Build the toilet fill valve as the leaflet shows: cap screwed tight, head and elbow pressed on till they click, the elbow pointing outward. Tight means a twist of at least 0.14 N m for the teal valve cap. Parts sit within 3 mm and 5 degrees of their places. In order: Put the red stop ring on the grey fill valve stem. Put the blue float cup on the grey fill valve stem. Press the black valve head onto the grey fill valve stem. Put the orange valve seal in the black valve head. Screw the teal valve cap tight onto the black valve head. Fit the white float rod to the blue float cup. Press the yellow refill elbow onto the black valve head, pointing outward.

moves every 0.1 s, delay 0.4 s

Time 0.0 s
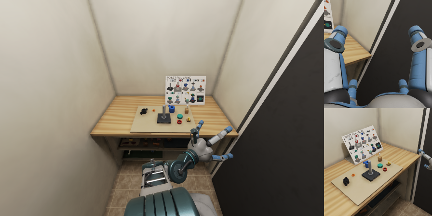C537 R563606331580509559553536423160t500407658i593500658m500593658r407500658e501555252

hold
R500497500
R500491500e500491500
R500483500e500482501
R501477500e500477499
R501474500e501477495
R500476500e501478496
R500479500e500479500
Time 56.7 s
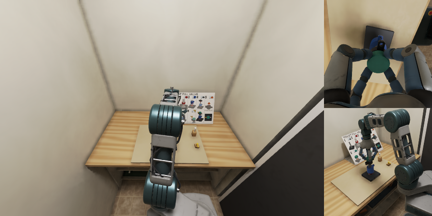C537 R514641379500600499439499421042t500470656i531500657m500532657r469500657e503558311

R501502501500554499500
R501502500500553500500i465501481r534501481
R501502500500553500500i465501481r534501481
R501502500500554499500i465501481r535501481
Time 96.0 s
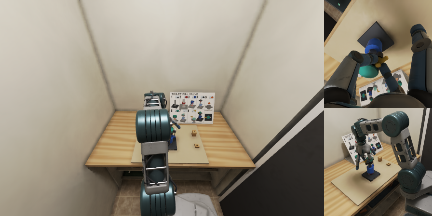C537 R506642378517598507496494600008t500488657i597500656m500515657r403500656e494558306

R501499500t500517491m500472482r501500500
Rm500472481
hold
hold
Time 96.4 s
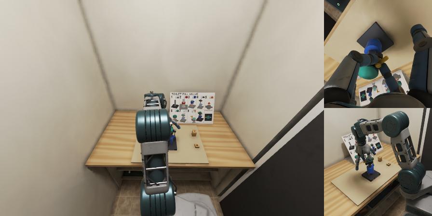C537 R505643379517598507496494600008t500488656i597500656m500515656r402500656e494558306

hold
R503500500t500518489m500470480
R504500500499500500500t500514492m500476485
Rt500505498m500491496
Rt500499500m500501500
Rt500497500m500503500
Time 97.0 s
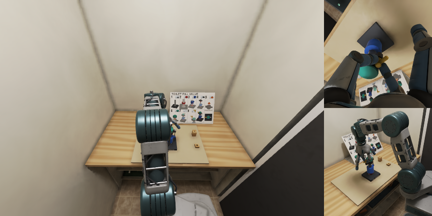C537 R505642378517598506496494600007t500488657i597500655m500515656r403500656e494558306

Rt500495500m500505500
Rt500487500i512500494m500511500r488500494
Ri520500489m500509500r485500492
Rt500493500i517500490m500505500r481500489
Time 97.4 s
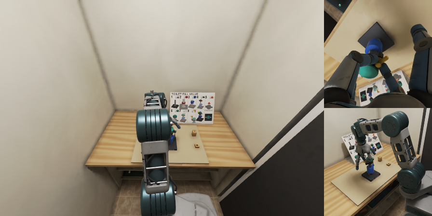C537 R506642378517598506496495600009t500487657i597500655m500516657r403500656e494558306

Ri514500490r486500490
Ri510500492m500499501r487500490
Ri508500493
Rr494500495
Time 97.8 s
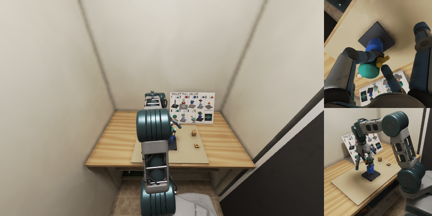C537 R506642378517598505496495600029t500476657i606500651m500525657r395500652e494558307

Ri503500498
R501498500
R501487500
R500475500501500501500t500494501m500506500
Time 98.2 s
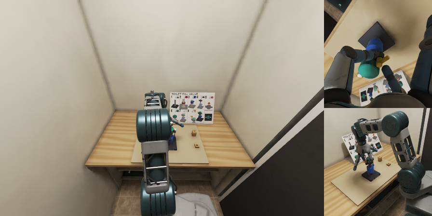C537 R506642378517598506496495600032t500475657i621500641m500525657r379500641e494558306

R501467497507500502500t500482501m500518500
R502464493513499502500t500479500m500521499
R504468485517498503500m500517500
R506475479519498503500
